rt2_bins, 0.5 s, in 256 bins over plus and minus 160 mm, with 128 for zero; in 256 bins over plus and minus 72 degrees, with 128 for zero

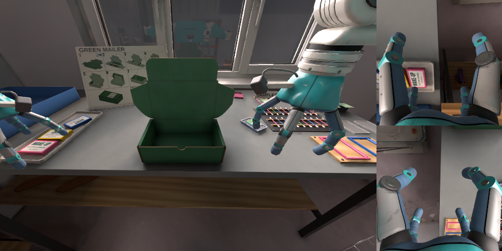R 369 -203 873, 0 -1 -100, 71 -71 1, 97, tips 0 -55 123, 55 0 123, 0 55 123, -55 0 123. L 380 388 835, 1 0 -100, -74 -68 0, 126, tips 0 72 123, 73 0 123, 0 -73 123, -73 0 123. Base. Head 0 35. Camera 165 0 1042, 82 0 -57, 0 -100 0

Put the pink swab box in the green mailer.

0 108 106 132 128 127 127 58 128 128 128 128 128 128 128 128 128 128 128 128 103 200 128 129 128 127 0 128 128 128 128 128 128 128 128 128 128 128 128 128 128 128 128 128
